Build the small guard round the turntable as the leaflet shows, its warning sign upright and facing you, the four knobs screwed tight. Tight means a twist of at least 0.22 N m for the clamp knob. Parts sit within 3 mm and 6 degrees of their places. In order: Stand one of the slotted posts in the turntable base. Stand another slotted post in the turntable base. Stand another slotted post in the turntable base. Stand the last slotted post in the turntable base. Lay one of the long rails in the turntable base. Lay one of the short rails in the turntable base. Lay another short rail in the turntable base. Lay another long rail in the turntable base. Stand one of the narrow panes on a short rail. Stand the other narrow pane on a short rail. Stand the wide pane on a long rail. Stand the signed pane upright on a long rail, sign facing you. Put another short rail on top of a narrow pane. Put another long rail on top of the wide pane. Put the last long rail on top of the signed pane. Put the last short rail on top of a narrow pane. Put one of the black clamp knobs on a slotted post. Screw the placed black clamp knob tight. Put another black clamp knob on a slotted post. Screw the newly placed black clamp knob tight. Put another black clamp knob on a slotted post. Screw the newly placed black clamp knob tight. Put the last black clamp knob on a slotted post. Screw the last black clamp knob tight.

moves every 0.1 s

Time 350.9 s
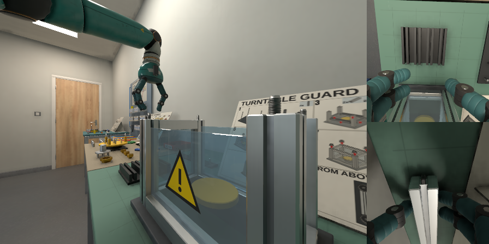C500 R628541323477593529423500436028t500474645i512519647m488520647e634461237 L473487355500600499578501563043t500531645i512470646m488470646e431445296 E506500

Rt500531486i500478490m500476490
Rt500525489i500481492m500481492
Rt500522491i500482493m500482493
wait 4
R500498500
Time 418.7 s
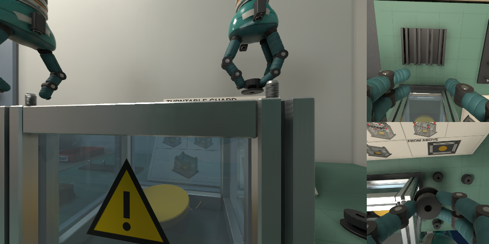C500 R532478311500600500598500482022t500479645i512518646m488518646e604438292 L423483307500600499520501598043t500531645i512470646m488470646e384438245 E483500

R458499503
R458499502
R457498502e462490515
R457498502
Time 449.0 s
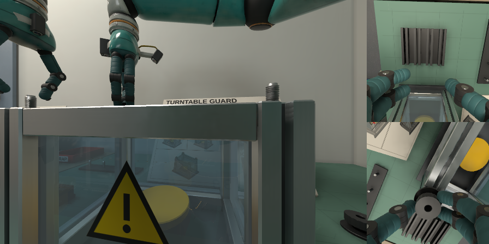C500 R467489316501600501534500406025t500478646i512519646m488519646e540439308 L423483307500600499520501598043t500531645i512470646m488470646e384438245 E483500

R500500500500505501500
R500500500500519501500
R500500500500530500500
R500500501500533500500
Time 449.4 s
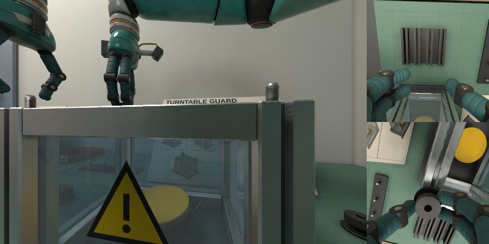C500 R467489316500600501510501401025t500477646i512519646m488519646e540438308 L423483307500600499520501598043t500531645i512470646m488470646e384438245 E483500

R500500501500534500500
R500500500500534500500
R500500500500534500500
R500500500500534500500
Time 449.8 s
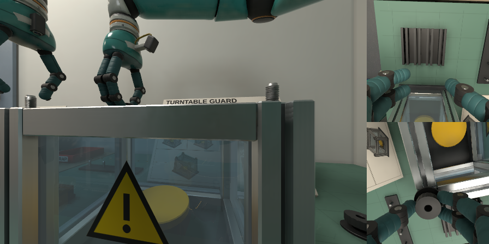C500 R467489316500600501460501408025t500478646i512520646m488519646e540435307 L423483307500600499520501598043t500531645i512470646m488470646e384438245 E483500

R500500500500534500500
R500500500500534501500
R500500500500534501500
R500500500500534500500
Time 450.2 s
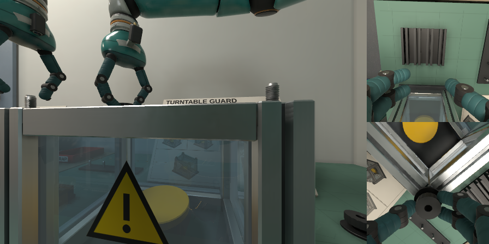C500 R467489316500600501420500440024t500478646i512520646m488519646e541433305 L423483307500600499520501598043t500531645i512470646m488470646e384438245 E483500

R500500500500531500500
R500500500500525500500
R500500500500520500500
R500500500500518500500
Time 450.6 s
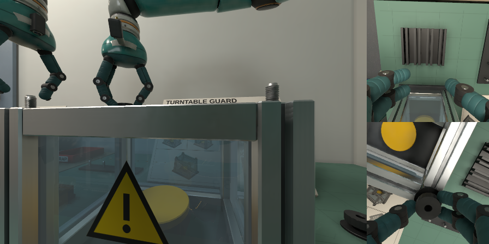C500 R467489317500600501403500476024t500478646i512519646m488519646e541431304 L423483307500600499520501598043t500531645i512470646m488470646e384438245 E483500

R500500500500517500500
R500501500500517500500
R500500500500513501500
R500500500500506501500
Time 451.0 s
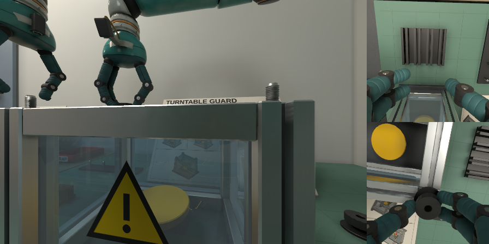C500 R467489316500600500400500498024t500478646i512519646m488519646e540428302 L423483307500600499520501598043t500531645i512470646m488470646e384438245 E483500

R500500501500502500500
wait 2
Rt500504499i500497500m500498500
Rt500500499i500499500m500500501
Rt500498500i500501500m500502500
Rt500497500i500503500m500503500
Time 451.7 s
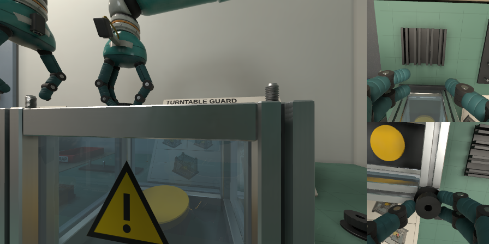C500 R467489317500600500400500501026t500477646i512520647m488520647e540427301 L423483307500600499520501598043t500531645i512470646m488470646e384438245 E483500

Rt500496500i500504499m500504499
Rt500497500i500503500
Rt500499500i500503500m500503500
hold
hold
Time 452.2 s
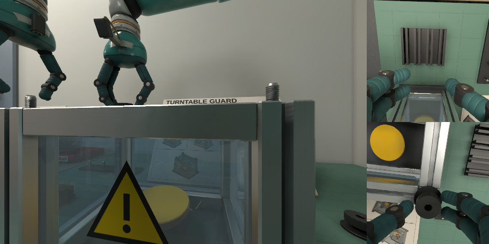C500 R467489317500600500400500501034t500473646i512525647m488525646e540427301 L423483307500600499520501598043t500531645i512470646m488470646e384438245 E483500

Rm500501500
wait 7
R500500499500493500500
R500500499500481500500
R500500500500472500500
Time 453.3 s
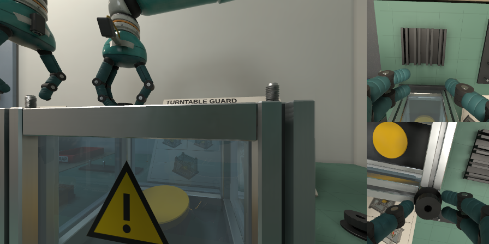C500 R467489316500600500401500488035t500473646i512525647m488525646e540427302 L423483307500600499520501598043t500531645i512470646m488470646e384438245 E483500

R500500500500469500500
R500500500500470500500
R500500500500470500500
R500501500500469499500
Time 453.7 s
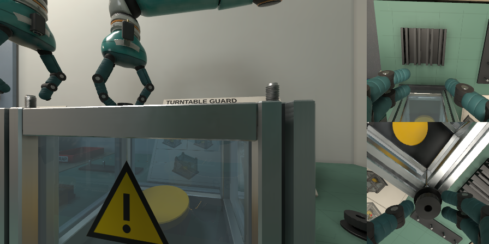C500 R467489316500600500417500445035t500473646i512525647m488525646e541430304 L423483307500600499520501598043t500531645i512470646m488470646e384438245 E483500

R500500500500469499500
R500500499500470500500
R500500499500470500500
R500500500500469500500
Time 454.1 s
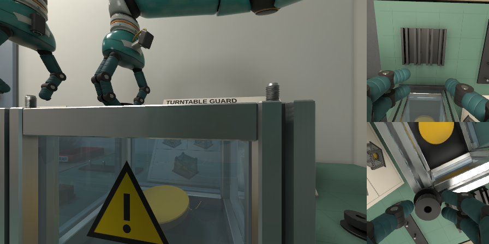C500 R467489316500600500450500413035t500473646i512525647m488525646e541433305 L423483307500600499520501598043t500531645i512470646m488470646e384438245 E483500

R500500500500469500500
R500501500500470500500
R499500501501470500500
R499500500500469500500
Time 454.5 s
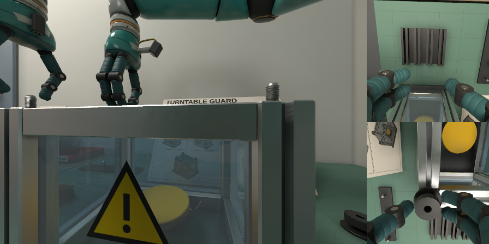C500 R467489316500600501495501400035t500473646i512525647m488525646e541436307 L423483307500600499520501598043t500531645i512470646m488470646e384438245 E483500

R500500500500469499500
R500500500500470500500
R500500500500470500500
R501500500500470500500
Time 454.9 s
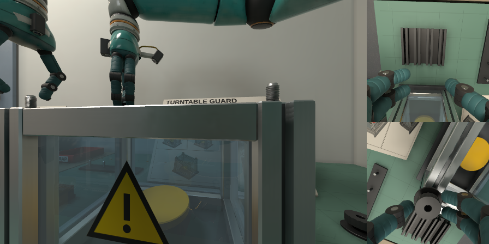C500 R467489316500600500540500408035t500473646i512525647m488525646e541439308 L423483307500600499520501598043t500531645i512470646m488470646e384438245 E483500

R500500500500469500500
R500500500500469500500
R500501500500470500500
R500500500500470500500
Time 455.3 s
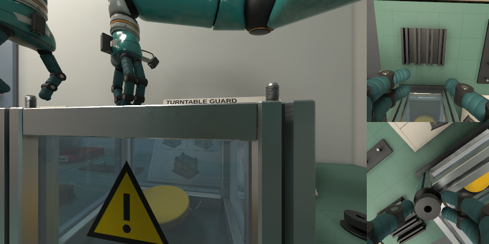C500 R467489316500600500577500436035t500473646i512525647m488525646e540441309 L423483307500600499520501598043t500531645i512470646m488470646e384438245 E483500

R500500500501469500500
R500500500501469500500
R500500500500470499500
R500500500500470499500
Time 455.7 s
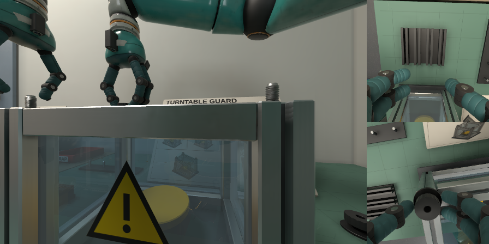C500 R467489316500600501596500472035t500473646i512525647m488525646e540443310 L423483307500600499520501598043t500531645i512470646m488470646e384438245 E483500

R500500500500476500500
hold
R500500500500498500500
hold
R500500499500500500500
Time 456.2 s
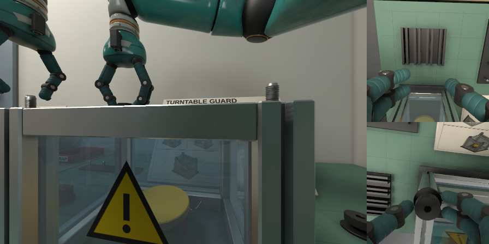C500 R467489317500600501600500499035t500473646i512525647m488525646e540444310 L423483307500600499520501598043t500531645i512470646m488470646e384438245 E483500

hold
hold
hold
Rt500505500i500495500m500495500
hold
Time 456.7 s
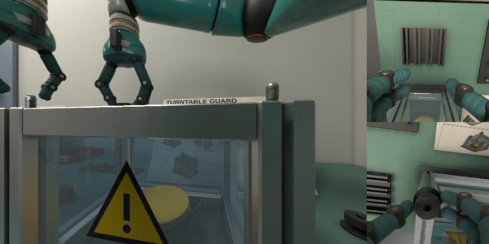C500 R467489316500600501600500499031t500475646i512523647m488523646e540444310 L423483307500600499520501598043t500531645i512470646m488470646e384438245 E483500

Rt500505500i500495500
Rt500500499i500495500m500495500
Ri500495500m500495500
Ri500500499m500495500
